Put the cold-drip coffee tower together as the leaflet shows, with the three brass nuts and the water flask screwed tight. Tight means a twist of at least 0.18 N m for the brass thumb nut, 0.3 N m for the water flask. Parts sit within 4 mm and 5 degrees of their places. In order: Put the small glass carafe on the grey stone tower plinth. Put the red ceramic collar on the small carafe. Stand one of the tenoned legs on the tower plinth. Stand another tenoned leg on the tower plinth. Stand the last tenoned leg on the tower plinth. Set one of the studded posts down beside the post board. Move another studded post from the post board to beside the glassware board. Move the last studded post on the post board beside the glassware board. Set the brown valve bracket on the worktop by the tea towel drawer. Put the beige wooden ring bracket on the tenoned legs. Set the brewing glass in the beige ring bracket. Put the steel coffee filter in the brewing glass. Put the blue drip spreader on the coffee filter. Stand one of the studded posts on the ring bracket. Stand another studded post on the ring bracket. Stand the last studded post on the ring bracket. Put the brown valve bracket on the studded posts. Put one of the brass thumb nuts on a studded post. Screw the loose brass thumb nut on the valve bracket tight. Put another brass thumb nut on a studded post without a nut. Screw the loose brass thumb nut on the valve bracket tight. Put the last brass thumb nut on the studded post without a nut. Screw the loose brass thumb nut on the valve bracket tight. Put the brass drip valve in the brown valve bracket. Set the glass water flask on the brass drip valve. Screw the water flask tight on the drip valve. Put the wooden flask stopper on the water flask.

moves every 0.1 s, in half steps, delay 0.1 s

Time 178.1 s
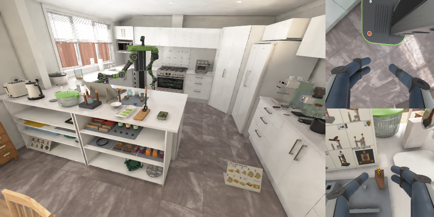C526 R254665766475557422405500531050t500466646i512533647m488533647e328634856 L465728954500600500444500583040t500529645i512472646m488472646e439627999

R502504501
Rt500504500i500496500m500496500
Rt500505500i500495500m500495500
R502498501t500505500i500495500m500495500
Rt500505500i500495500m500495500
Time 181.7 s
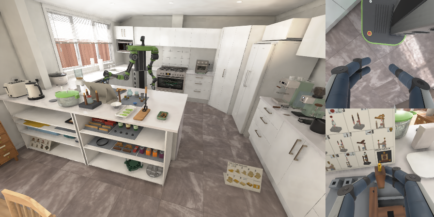C526 R282654765474558423405499532013t500486644i512516646m488516646e347646861 L465728954500600500444500583040t500529645i512472646m488472646e439627999

R644490501
R644490501500496500500
R643492503500496500500
R645494503
R645498503500496500500
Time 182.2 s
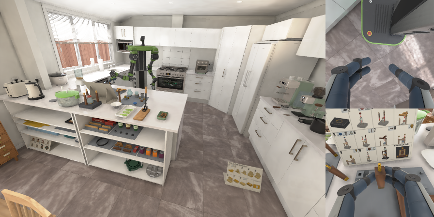C526 R310652764475558423405499530013t500486644i512516646m488516646e364652868 L465728954500600500444500583040t500529645i512472646m488472646e440627999

R646500502
R648502500500496500500
R648502500
R648502500
R648502500
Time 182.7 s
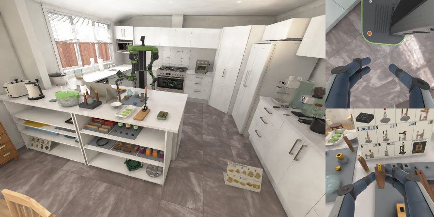C526 R338652764476559423404498528013t500486644i512516646m488516646e377654878 L465728954500600500444500583040t500529645i512472646m488472646e440627999

R648502500
R647504502501498498500
R646506502
R644510499502500501500t500525487m500474487
R643512496
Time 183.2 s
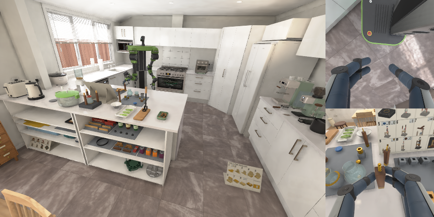C526 R366653764477559423404498528013t500486644i512516646m488516646e381655888 L465728954500600500444500583040t500529645i512472646m488472646e440627999

R641518498500502500500
R638524499
R633530501500502500500
R627534501500504500500
R601536501
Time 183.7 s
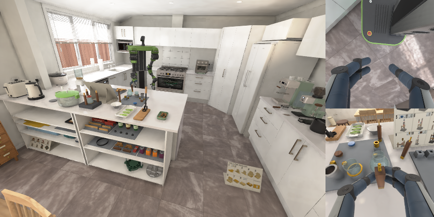C526 R393657763475560424405498530013t500486644i512516646m488516646e379654890 L465728954500600500444500583040t500529645i512472646m488472646e440627999

R574534503498502499500
R544528502
R526520504
R514512501
R510508502
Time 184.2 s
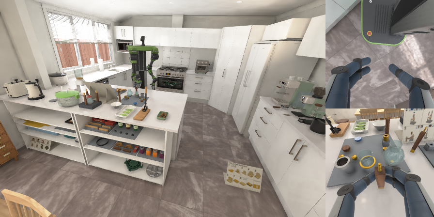C526 R408663763473559424405498531013t500486644i512516646m488516646e379655889 L466728954500600500444500583040t500529645i512472646m488472646e440627999

hold
hold
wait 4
R497500501
hold
hold
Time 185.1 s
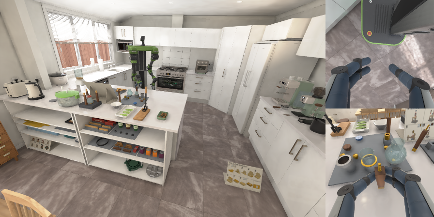C526 R409664763474559424405498531013t500486644i512516646m488516646e379655889 L465728954500600500444500583040t500529645i512472646m488472646e440627999

hold
hold
R502514501497500501500t500525488i500474487
R503528503497500503500
R503536503
R502532505t500519491i500481491m500480491
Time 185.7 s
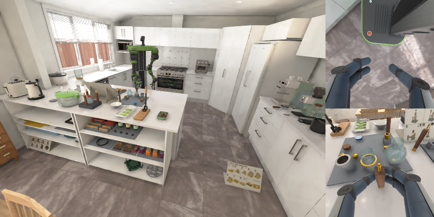C526 R409666763473558423405498531013t500485644i512516646m488516646e378655889 L465728954500600500444500583040t500529645i512472646m488472646e440627999

R501520503499500502500t500507498i500493498m500493498
R501510503t500499500i500501500m500501500
Rt500498500i500502500m500502500
Rt500498500i500503500m500503500
Rt500497500i500504500m500504500
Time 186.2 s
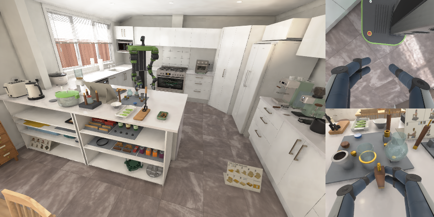C526 R409670764472557423405497531018t500483645i512518647m488518647e378654891 L465728954500600500444500583040t500529645i512472646m488472646e440627999

Rt500487500i500512500m500512500
hold
Rt500491500i500507500
Rm500503500
R500494500i500501500
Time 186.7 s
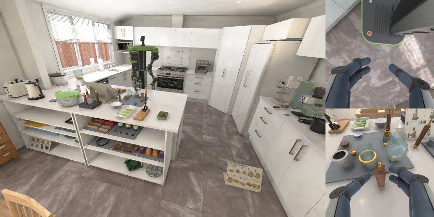C526 R409670764472558423405496531042t500470645i512529647m488529647e378654891 L465728954500600500444500583040t500529645i512472646m488472646e440627999

R500470500
R500438500t500495501i500505500m500504500
R500410500500502500500t500494501i500506500m500506500
R495396502503506499500t500495500
R470406505510516495500i500503500
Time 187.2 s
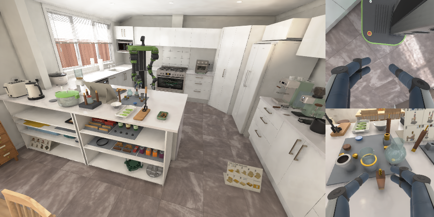C526 R409663763472557423405497531050t500466646i512533647m488533647e378655889 L465728954500600500444500583040t500529645i512472646m488472646e440627999

R439424508518526492500
R408450511523534490500
R385470513526540489500
R373488517525542486500
R366498518523544485500
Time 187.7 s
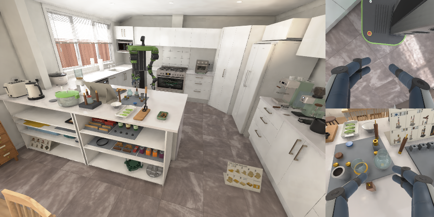C526 R398650765464567435411497545055t500463645i512536647m488535647e381655881 L466728954500600500444500583040t500529645i512472646m488472646e440627999

R361508520521544485500
R358512521521544485500
R359514520519544484500
R361514520517546483500
R363516519516546481500
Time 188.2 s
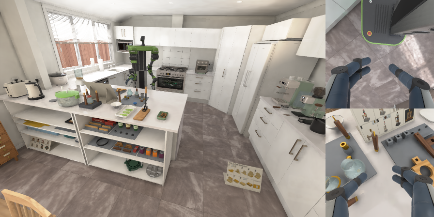C526 R371651769457579457427498569055t500463645i512536647m488535647e380654877 L465728954500600500444500583040t500529645i512472646m488472646e439627999

R365518520514546480500
R363520519514544480500
R362522518512544481500
R361524520510544480500
R363526519508546480500
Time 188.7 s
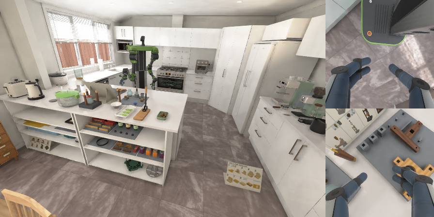C526 R344655774459588478451498587055t500463645i512536647m488535647e377654870 L465728954500600500444500583040t500529645i512472646m488472646e439627999

R363528521508546480500
R361528520507546477500
R361528520505544476500
R363528521503544475500
R365528522501542477500
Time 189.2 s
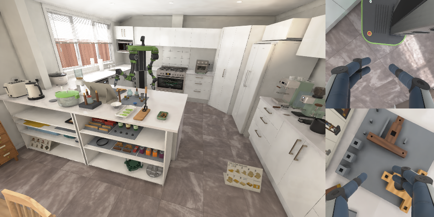C526 R317661778469595494479499598055t500463645i512536647m488535647e368651863 L465728954500600500444500583040t500529645i512472646m488472646e439627999

R366530524501542477500
R368532523500542474500
R378534521498542473500
R399532516496536473500
R426530514494530476500
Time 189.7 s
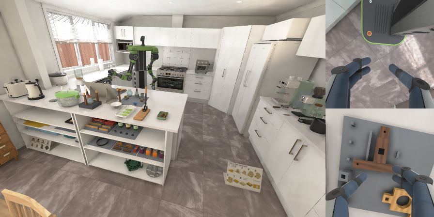C526 R292667782486599501507500600055t500463645i512536647m488535647e355647856 L465728954500600500444500583040t500529645i512472646m488472646e439627999

R453522509495522481500
R474516507496516488500
R485508505498510493500
hold
hold
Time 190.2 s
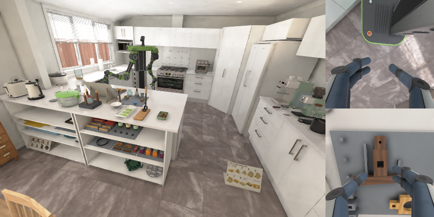C526 R281672784499600500523500597055t500463645i512536647m488535647e347644855 L465728954500600500444500583040t500529645i512472646m488472646e439627999

R500500500500502500500
hold
hold
hold
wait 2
R504498501
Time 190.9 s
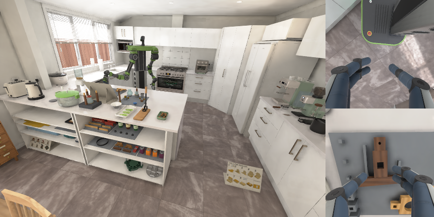C526 R281672784500600500524500597055t500463645i512536647m488535647e347644855 L465728954500600500444500583040t500529645i512472646m488472646e439627999

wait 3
R510514502498506499500
R514532501499510497500
R516546502499512497500
R510552502500508500500
R504548501
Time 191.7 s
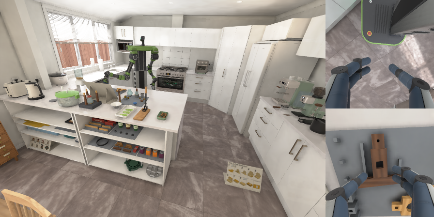C526 R283676784501600500528500596055t500463645i512536647m488535647e349645856 L465728954500600500444500583040t500529645i512472646m488472646e439627999

R501540503
R501526503
hold
hold
Rt500504500i500496500m500496500
